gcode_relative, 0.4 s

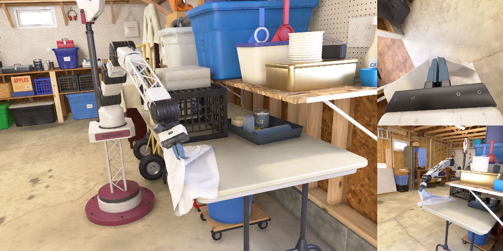R 228 -1293 876, 11 -63 -77, -86 32 -39, 2. Camera -3 -2274 1270, 25 93 -27, 96 -28 -6

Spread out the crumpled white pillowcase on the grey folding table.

G91 G1 X2.5 Y-3.3 Z-0.3 A-0.6 B1.3 C1.2 S0.0
